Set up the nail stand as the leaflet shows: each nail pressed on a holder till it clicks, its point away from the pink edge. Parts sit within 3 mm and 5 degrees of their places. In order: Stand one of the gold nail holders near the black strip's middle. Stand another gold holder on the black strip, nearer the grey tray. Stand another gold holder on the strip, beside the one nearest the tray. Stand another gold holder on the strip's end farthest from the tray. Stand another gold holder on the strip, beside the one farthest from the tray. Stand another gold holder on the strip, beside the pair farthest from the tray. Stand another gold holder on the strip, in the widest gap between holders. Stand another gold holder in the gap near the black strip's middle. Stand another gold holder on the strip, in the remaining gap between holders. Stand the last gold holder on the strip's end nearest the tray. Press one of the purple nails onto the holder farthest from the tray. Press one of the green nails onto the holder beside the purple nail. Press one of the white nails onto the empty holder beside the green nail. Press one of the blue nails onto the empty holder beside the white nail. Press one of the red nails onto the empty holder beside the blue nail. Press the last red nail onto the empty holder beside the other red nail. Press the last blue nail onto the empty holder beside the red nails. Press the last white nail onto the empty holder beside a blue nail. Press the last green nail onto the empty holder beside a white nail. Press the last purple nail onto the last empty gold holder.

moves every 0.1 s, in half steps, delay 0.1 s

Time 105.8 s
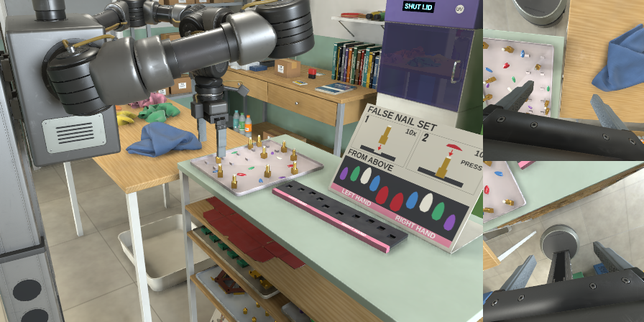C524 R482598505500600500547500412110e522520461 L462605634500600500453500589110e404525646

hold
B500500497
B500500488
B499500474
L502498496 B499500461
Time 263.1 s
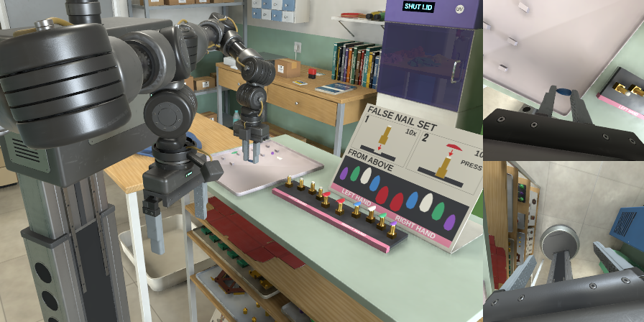C524 R476598408500600500452500412110e463520350 L509639574500600500577500436028e480541622

L582498441500568498500
L582498441500568498500
L582498441500570500500
L579500443500568500500
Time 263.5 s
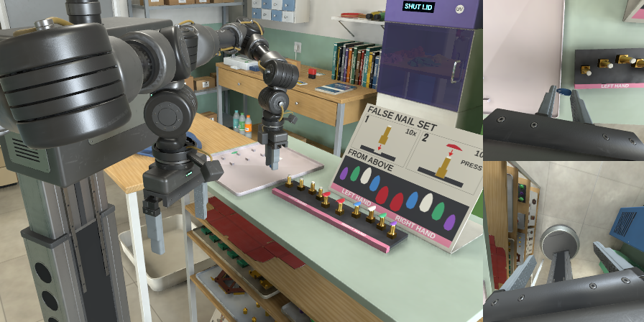C524 R477598408500600500452500412110e463520350 L526638562500600500538500407028e503543614

L579500443500568498500
L581500443500568498500
L579500445500568500500e573496442
L575502446500568500500e566498440
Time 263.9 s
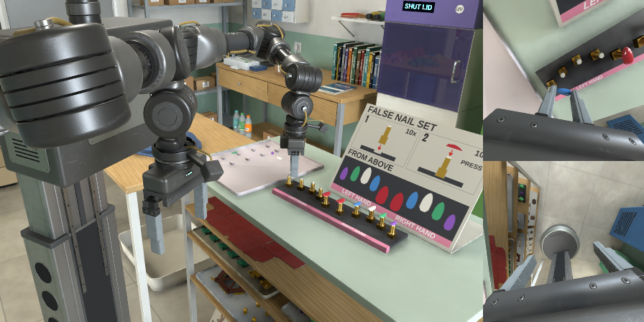C524 R476598408500600500452500412110e463520350 L542638550500600500490500400028e520545603

L569500452500570498500e553498448
L556502459500568500500e542502456
L545502470500564500500e531500465
L534504477500558500500e522500474
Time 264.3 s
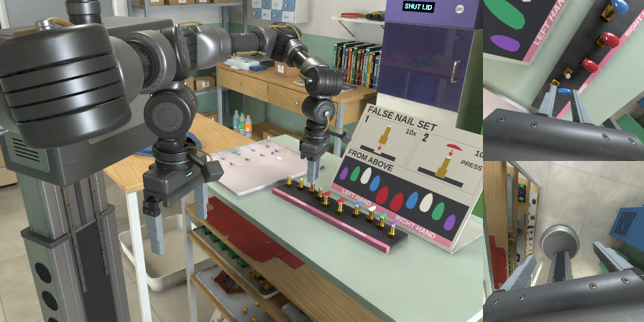C524 R476598408500600500452500412110e463520350 L555639541500600500445500416028e531545592

L522504484500544498500e516498481
L513504489500530498500
L505502494500516500500
hold
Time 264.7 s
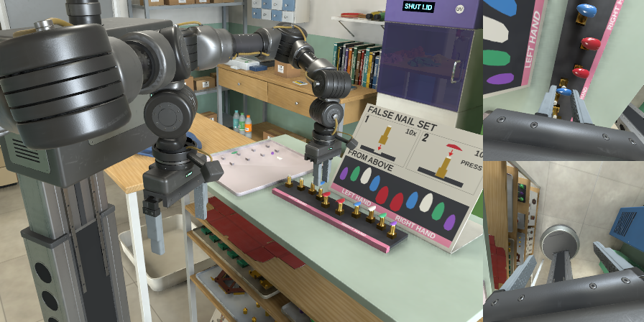C524 R476598408500600500452500412110e463520350 L560640538501600500424501435028e535545587

hold
L500500502
hold
L500504500
L500512500
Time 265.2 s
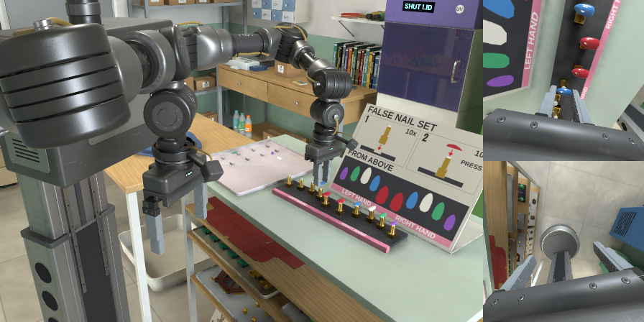C524 R476598408500600500452500412110e463520350 L560640538500600500423500436028e535545587

L500516502
L500518502
L498514500
L498510500
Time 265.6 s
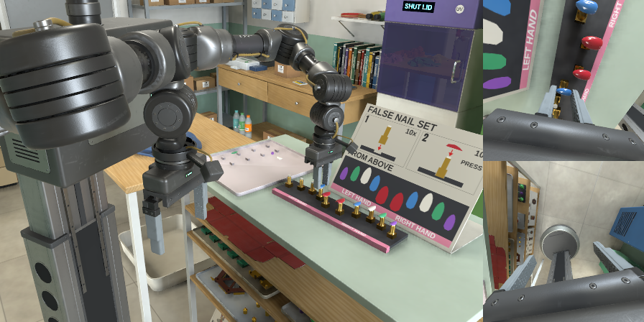C524 R476598408500600500452500412110e463520350 L560643538500600500423500436028e536546586

L500506500
L502502500
L502498500
L500494500
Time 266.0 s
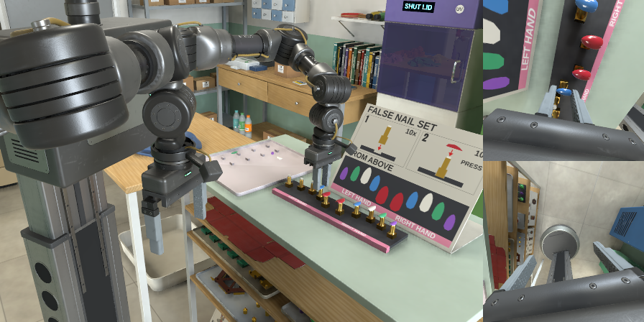C524 R476598408500600500452500412110e463520350 L559643538500600500423500436028e536547586

L500490500
hold
hold
hold
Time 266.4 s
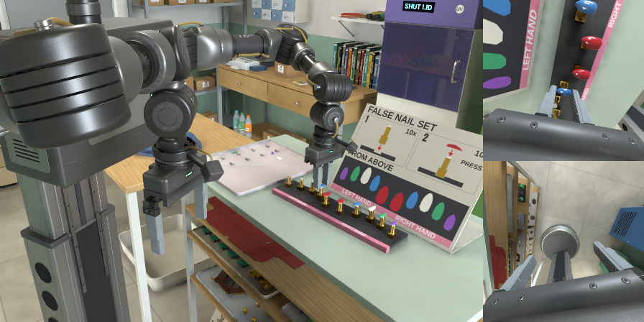C524 R476598408500600500452500412110e463520350 L559642538500600500423500436028e535546586

hold
L500506500
L500510500500500500514
L500508500500500500509
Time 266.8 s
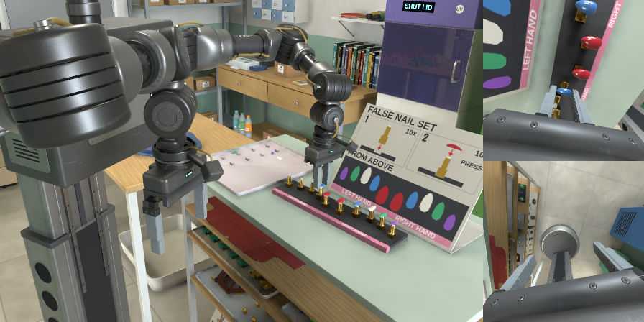C524 R477598408500600500452500412110e463520350 L559642538500600500423500436028e535546586

hold
hold
L498498502500498500500
L493486507500486500500
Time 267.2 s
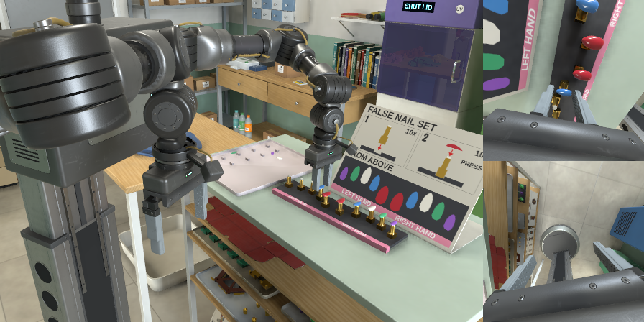C524 R476598408500600500452500412110e463520350 L560643538500600500423500436037e536547586

L486476521500474500500
L467474551500458500500
L448482584500448500504
L444492609500442500500
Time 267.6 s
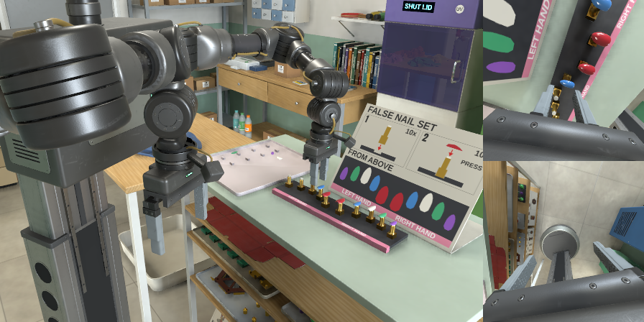C524 R477598408500600500452500412110e463520350 L557640543500600500435500424037e531545591

L451500624500440500500
L460502629500440500500
L464500631500440500500
L466498632500442500500
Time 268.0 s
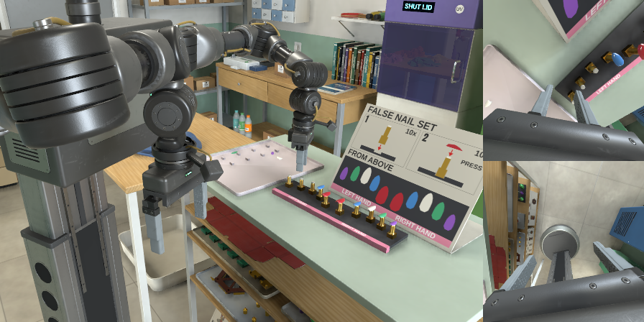C524 R476598408500600500452500412110e463520350 L547639567500600500472500404041e512544609

L466500634500442500500
L466502634500442500500e413498534
L468504634502440500500e423500527
L471512626502440500500e436502516
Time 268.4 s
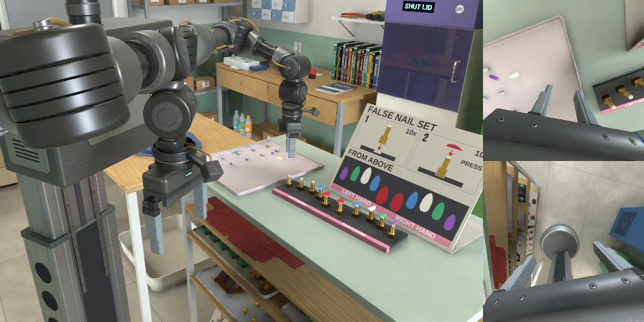C524 R476598408500600500452500412110e463520350 L540639594500600500513500401041e492543619

L474520616502442500500e455502510
L480530593500446500500
L484536569500450500500
L490532539502462500500
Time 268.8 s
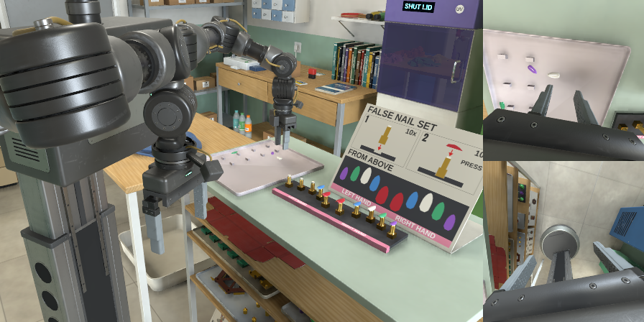C524 R476598408500600500452500412110e463520350 L535643617500600500551500414041e483543622

L496524518502476498500
L500512504502488498500
L500504500
L500500498500500500500
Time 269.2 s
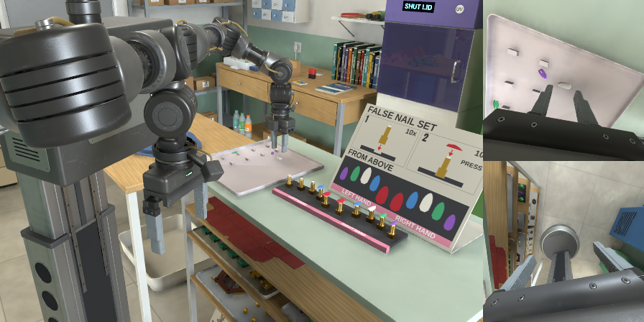C524 R477598408500600500452500412110e463520350 L534648623500600500567500426041e483544621

hold
hold
L500512498500506500500
L502524498500510500500
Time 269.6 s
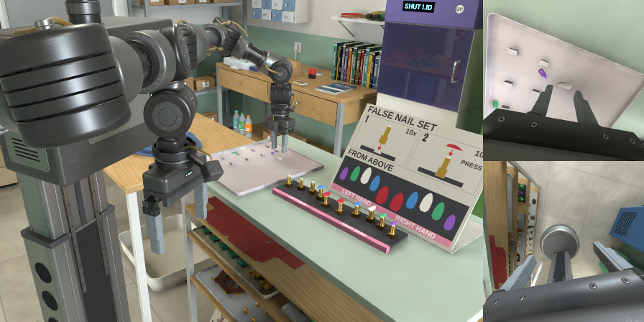C524 R476598408500600500452500412110e463520350 L534648623500600500567500426041e483544621

L502532498
L502532500
L500524500
L498516502
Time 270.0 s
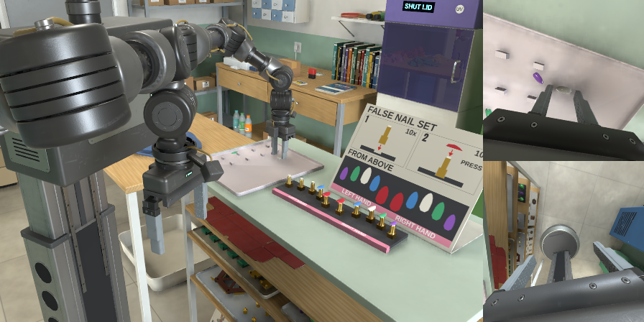C524 R477598408500600500452500412110e463520350 L535655622500600500564500423041e487545620

hold
hold
hold
hold
L500500500500500500483
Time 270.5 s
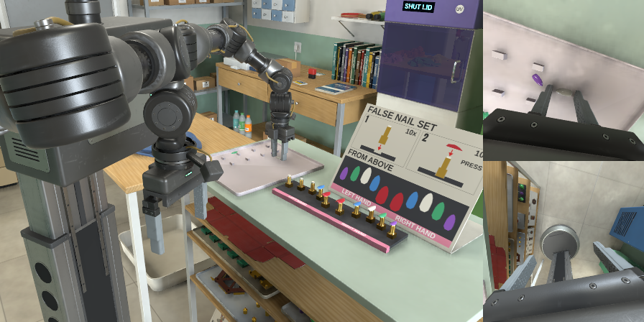C524 R476598408500600500452500412110e463520350 L534656623500600500564500423041e488545620

hold
L500500500
hold
hold
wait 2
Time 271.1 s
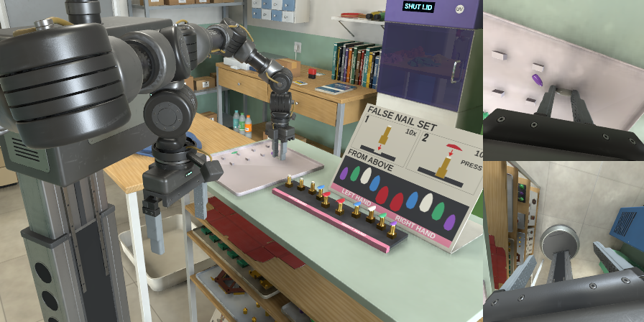C524 R476598408500600500452500412110e463520350 L534656623500600500564500423030e488545620

hold
L500484498
L501466494500502500500e477498506
L504442476500514500500e473496510
L510428451500530500500
L517434417500548500500
